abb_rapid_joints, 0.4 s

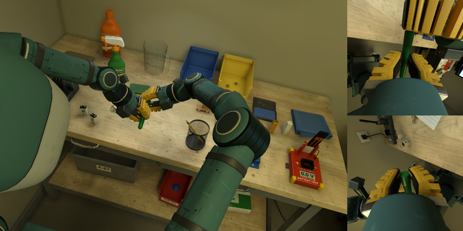R joints 11 56 25 74 18 57 -11, 645 8 190, -9 81 -57, 6 -57 -82, 16. L joints 9 36 26 107 -11 24 27, 571 4 197, 24 -54 -81, 9 -81 57, 11. Torso joints 181. Camera -26 -190 851, 69 10 -71, 25 -96 11
T_ROB_R: MoveAbsJ [10.6,55.7,24.7,74.3,17.7,57.0,-10.7], vmax, fine, tool0;
T_ROB_R: g_MoveTo 16.3;
T_ROB_L: MoveAbsJ [8.9,35.9,26.2,107.2,-11.1,23.6,27.2], vmax, fine, tool0;
T_ROB_L: g_MoveTo 10.8;
Set_torso [180.8];

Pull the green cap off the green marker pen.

T_ROB_R: MoveAbsJ [9.9,56.9,24.4,71.5,17.5,58.2,-10.2], vmax, fine, tool0;
T_ROB_R: g_MoveTo 2.6;
T_ROB_L: MoveAbsJ [9.0,35.9,26.4,107.2,-11.1,23.7,26.9], vmax, fine, tool0;
T_ROB_L: g_MoveTo 5.1;
